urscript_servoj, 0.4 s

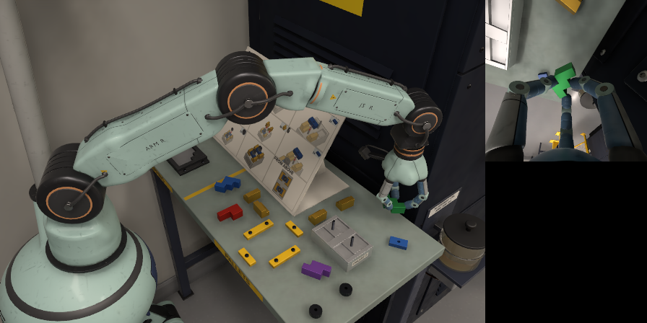R joints 20 51 54 4 65 -23, 625 -221 946, 5 0 -100, 100 3 5, 25, tips 0 -24 146, 13 7 146, -19 12 147. Torso joints 280. Base. Camera 10 -697 1679, 32 69 -65, 89 -46 -4
servoj([0.3411, 0.8888, 0.9397, 0.0674, 1.1384, -0.3944])
rq_move(209)
set_thumb([0.000, -0.024, 0.146])
set_index([0.013, 0.007, 0.146])
set_middle([-0.019, 0.012, 0.147])
set_torso([0.280])
set_base([0.000, 0.000, 0.0000])

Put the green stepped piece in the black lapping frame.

servoj([0.3707, 0.6069, 1.3920, 0.0821, 0.9683, -0.3271])
rq_move(236)
set_thumb([0.000, -0.015, 0.143])
set_index([0.005, 0.003, 0.142])
set_middle([-0.009, 0.003, 0.142])
set_base([0.000, 0.000, 0.0001])
